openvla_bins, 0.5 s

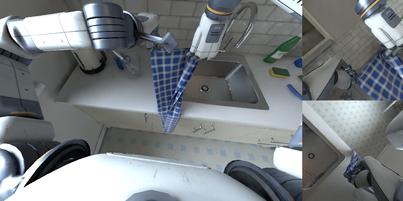R 169 -177 371, -2 -20 98, 3 98 20, 0, tips 14 39 125, 22 49 125, 3 47 126, -13 47 122, -27 49 109. L 8 -196 360, 16 8 98, -33 94 -2, 0, tips 17 -35 125, 23 -49 125, 4 -47 126, -13 -47 122, -28 -49 109. Head 7 61. Camera 1466, 0 -48 -88

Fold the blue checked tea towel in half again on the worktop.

128 125 123 128 128 128 0 128 128 128 128 128 128 128 128 128 128 128 128 128 128 128 128 125 123 128 128 128 0 128 128 128 128 128 128 128 128 128 128 128 128 128 128 128 128 128
